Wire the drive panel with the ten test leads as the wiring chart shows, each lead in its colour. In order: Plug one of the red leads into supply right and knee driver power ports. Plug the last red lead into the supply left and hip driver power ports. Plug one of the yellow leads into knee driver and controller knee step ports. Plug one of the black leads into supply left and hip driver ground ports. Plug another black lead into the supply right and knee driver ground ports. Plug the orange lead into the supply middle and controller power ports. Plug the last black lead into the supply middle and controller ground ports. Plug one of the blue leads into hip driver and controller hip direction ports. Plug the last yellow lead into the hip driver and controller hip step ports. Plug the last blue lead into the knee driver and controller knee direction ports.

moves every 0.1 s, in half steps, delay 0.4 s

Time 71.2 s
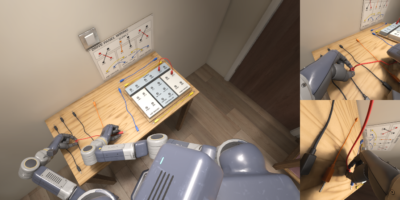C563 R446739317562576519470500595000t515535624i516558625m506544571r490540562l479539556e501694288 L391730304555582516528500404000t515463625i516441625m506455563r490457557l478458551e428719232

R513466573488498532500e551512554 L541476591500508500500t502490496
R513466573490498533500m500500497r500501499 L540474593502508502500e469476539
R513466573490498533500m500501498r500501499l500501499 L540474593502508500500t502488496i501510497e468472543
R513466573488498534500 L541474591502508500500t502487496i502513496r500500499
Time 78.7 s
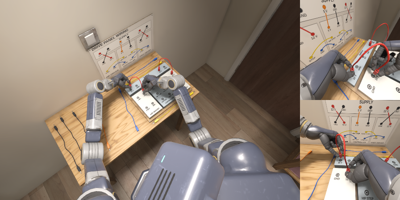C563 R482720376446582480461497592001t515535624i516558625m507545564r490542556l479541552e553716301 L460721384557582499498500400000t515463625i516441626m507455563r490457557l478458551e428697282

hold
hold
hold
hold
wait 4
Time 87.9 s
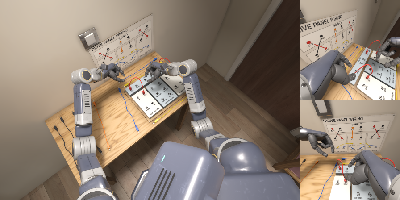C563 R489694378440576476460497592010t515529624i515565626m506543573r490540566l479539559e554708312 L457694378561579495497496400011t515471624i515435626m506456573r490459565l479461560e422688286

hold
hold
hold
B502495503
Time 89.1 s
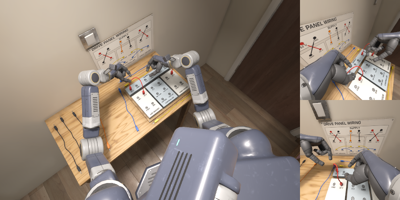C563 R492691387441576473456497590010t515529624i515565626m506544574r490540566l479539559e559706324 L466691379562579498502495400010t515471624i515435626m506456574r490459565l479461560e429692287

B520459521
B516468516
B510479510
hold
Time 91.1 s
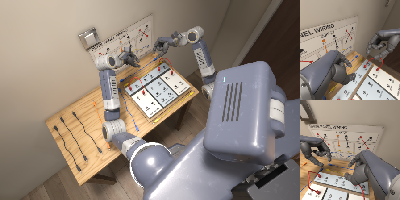C563 R501688414449580469446498584010t515529624i515565626m506544574r490540566l479539559e575704362 L476691400561579505514495401010t515471624i515435626m506456574r490459565l479461560e451692306

R509484550518502469500 L476512496493492519500
R508512544518502469500 L470518497489488527500
R504534533518504469500 L468520496488488530500
R500556520518504469500 L466520496488488530500
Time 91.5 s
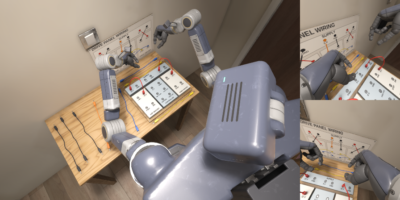C563 R502677421465591479447500585010t515529624i515565626m506544574r490540566l479539559e571689374 L475692400559581505515495401010t515471624i515435626m506456574r490459565l479461560e451692306

R498568512520504469500 L465520494487488530500
R497576506520504469500 L465520494487488530500
R499576506518502469500 L466522496488488530500
R499578506518502467500 L468520496489488528500
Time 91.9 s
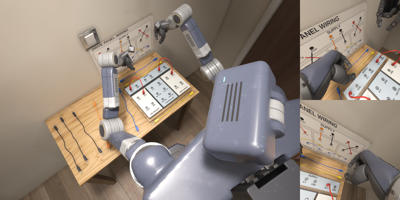C563 R505680431488599491449501586010t515529624i515565626m506544574r490540566l479539559e570681378 L468696400543590502524491403010t515471624i515435626m506456574r490459565l479461560e449689307

R497576506518504467500e492512490 L472516497490490525500
R497576506518504469500 L480512498493494517500
R499578508518504469500 L488508498496496511500
R499580506518502467500 L494502497
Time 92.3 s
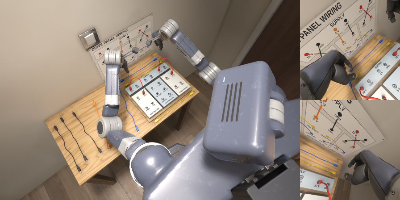C563 R505698435515599507451502587010t515529624i515565626m506544574r490540566l479539559e569686375 L458702399519598495537488408010t515471624i515435626m506456574r490459565l479461560e448686308

R501576506518502469500
R499572506517502471500 L500498498500500502500
R499566506517502473500
R499548504512502480500
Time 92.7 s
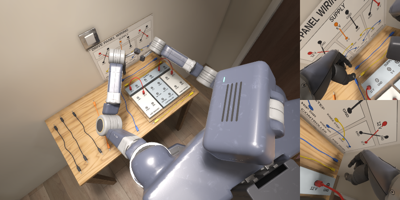C563 R505715437540590519454502589010t515529624i515565626m506544574r490540566l479539559e567689373 L453705398508599491542488410010t515471624i515435626m506456574r490459565l479461560e447684309

R502530500508502489500
R502512498505500497500
hold
R502498498500500500500
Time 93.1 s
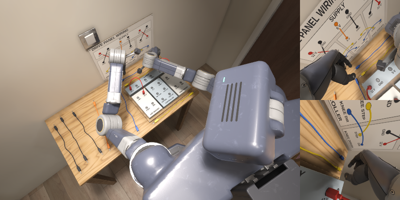C563 R506731439559576528456501590010t515529624i515565626m506544574r490540566l479539559e560690369 L453705398507599490543488410010t515471624i515435626m506456574r490459565l479461560e447684309

hold
hold
R502504498
R502512500
R502522500 L502500498
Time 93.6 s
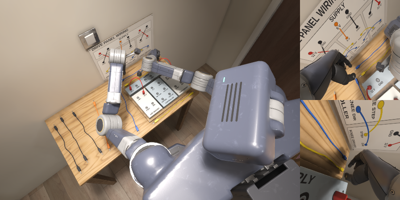C563 R506733439561573530456500590010t515529624i515565626m506544574r490540566l479539559e558690368 L453704398507599491543488410010t515471624i515435626m506456574r490459565l479461560e447684309

R502528498t500503500i500495500
R502526498t500504500i501494500
R500518498i501494500
Rt500504500i501494500
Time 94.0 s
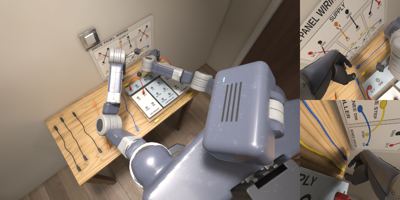C563 R506735440562573530457500590010t515529624i515565626m506544574r490540566l479539559e557690367 L453704398507599491543488410010t515471624i515435626m506456574r490459565l479461560e447684309

R503502496t500503500i501494500
Rt500504500i501493499
Rt500503499i501493498
R504504499t501509497i502488495m500500498r500500498l500500498
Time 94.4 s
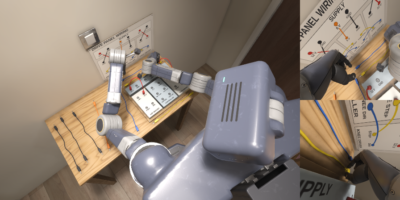C563 R506740440562573530457500590005t515532624i516561626m506544574r490540566l479539559e556691366 L453705398507599491543488410010t515471624i515435626m506456574r490459565l479461560e448684309

Rt502516494i503482492m500500497r500500497
R505498497m500500497l501500497
R503492496498500502500t501516495i503482493m500500497r500500497
R503484496495498505500t501513496i502485495m500500497r500500497l501501498
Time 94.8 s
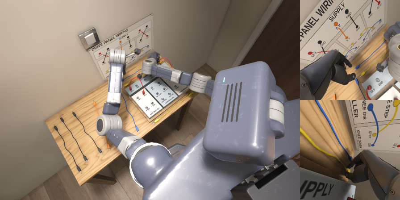C563 R505740440561573530456499590002t515534625i516559627m506544574r490540566l479539559e556691366 L453705398507599491543488410010t515471624i515435626m506456574r490459565l479461560e448684309

R501476496492498511500t501508498i502490497m500500497l501500498
R501480496489498518500t501506498i502492497m500500497r500500497l500500498
R501484496485498526500m500500497l500500498e530504512
R501488496483496529500t501507498i501492497m500500497r500501497l500500498
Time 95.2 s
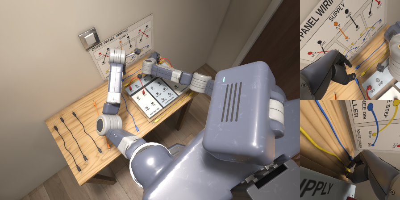C563 R506740440561573530456500590000t515535624i516557625m506544571r490540563l479539557e556691366 L453705398507599490543488410010t515471624i515435626m506456574r490459565l479461560e448684309

R499490496481496529500m500500497l500501498
R499492494481496529500
R499490494482496531500
R501492496482498531500i501492498m500501499r499501499l500501499
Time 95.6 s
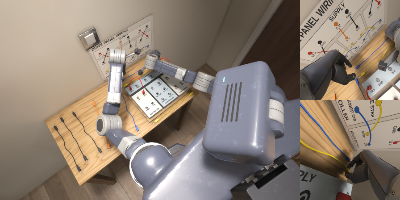C563 R505736439550583524455502589001t515534624i517557626m506544567r490540560l479540554e562693368 L453705398507599491543488410010t515471624i515435626m506456574r490459565l479461560e448684309

R501492496481498529500
R499492496481496529500
R499494496482496531500 L502504498498498502500
R501494494482496531500 L502516498496496509500
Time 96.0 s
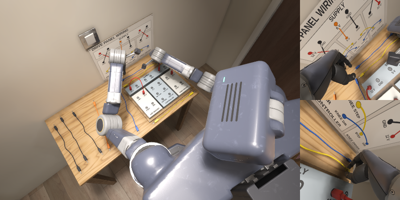C563 R504735438532594514452504587001t515534624i516557625m506544565r490541558l479541552e569696368 L453705398507599491543488410010t515471624i515435626m506456574r490459565l479461560e448684309

R501494496480496531500 L504528499493494519500
R499494496481496529500 L506538499490490525500e513494517
R499496496483496529500 L506546501489488528500e519496520
R499496494482498531500 L506550501488488530500e526498525
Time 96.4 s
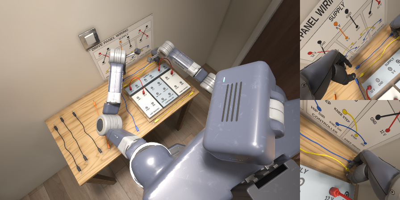C563 R502734437510600500449505586002t515534624i516557626m506545564r490542557l478541552e573698368 L453705398507599490543488410010t515471624i515435626m506456574r490459565l479461560e448684310

R501496496480498531500 L506550499487488530500e532498528
R499496496481496529500 L506550499487486530500e535494531
R499496494483496529500 L506550501488488530500e541496532
R499498494482496531500 L504548501488488530500
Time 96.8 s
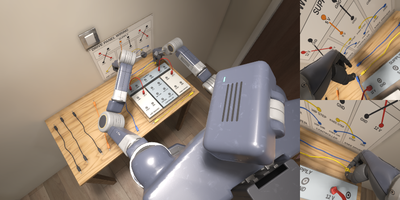C563 R501733435484598484444504583002t515534624i516557626m506545564r490542557l478541552e576700366 L453713399491598483551490415010t515471624i515435626m506456574r490459565l479461560e450684312

R499498496482496531500 L504546499489490528500
R497496495483498529500 L502534498492492521500
R497496495483498527500 L502520498496494513500
R497498493488498520500 L500508498
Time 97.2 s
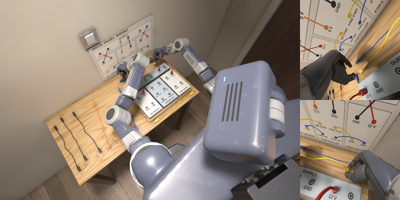C563 R500732434466590472442503581002t515534624i516557626m506545564r490542557l478541552e578701365 L453723399473592472560493420010t515471624i515435626m506456574r490459565l479461560e458683318

R497498495492498513500 L500502498500500502500
R499498496
hold
hold
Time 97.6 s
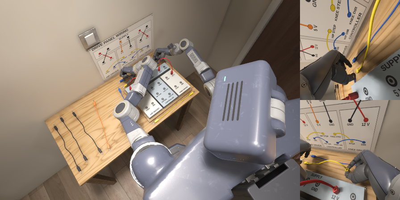C563 R498731433446573458439501580002t515534624i516557626m506545564r490542557l478541552e577702365 L454732399459583463567500426010t515471624i515435626m506456574r490459565l479461560e466683323

hold
hold
hold
L499498496
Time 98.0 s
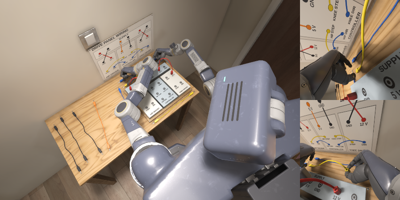C563 R498731433442568455439500579002t515534624i516557626m506545564r490542557l478541552e577701365 L454733399458583462567500426010t515471624i515435626m506456574r490459565l479461560e467683323

hold
hold
hold
hold
hold
